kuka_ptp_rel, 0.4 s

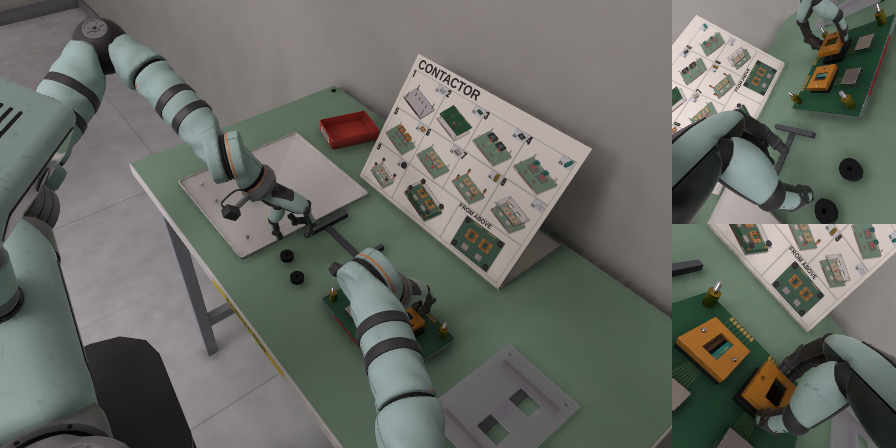R joints 85 51 -71 103 76 -87 98, 578 -101 910, 0 0 -100, 100 6 0, 39, tips 13 14 105, 18 64 105, 3 65 105. L joints 117 70 -107 126 77 -53 85, 487 129 958, 0 0 -100, -91 41 0, 26, tips 13 -13 105, 12 -66 106, 5 -37 62. Torso joints 201. Base. Camera 211 -488 1647, 36 61 -70, 86 -51 0

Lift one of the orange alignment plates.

R: PTP_REL {A1 0.12, A2 0.14, A3 0.08, A4 0.08, A5 0.23, A6 -0.09, A7 -0.06}
R: GRIP(24.2)
L: GRIP(25.5)
